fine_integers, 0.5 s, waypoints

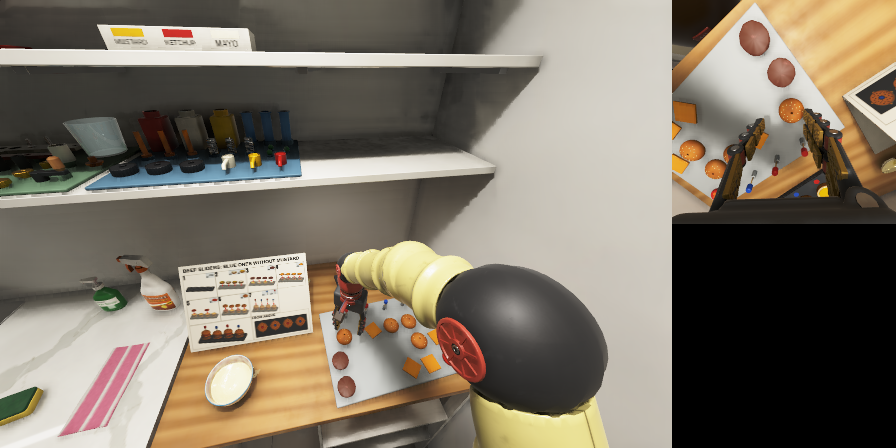R 486 128 98, 1 -1 -100, 43 90 0, 63. Base. Camera 64 190 807, 82 -3 -57, -4 -100 0
48616,12828,9801,6974,30519,-91,6328,0,0,0

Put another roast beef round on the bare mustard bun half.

41659,16137,6396,5788,30859,18,6329,1,-6,-1
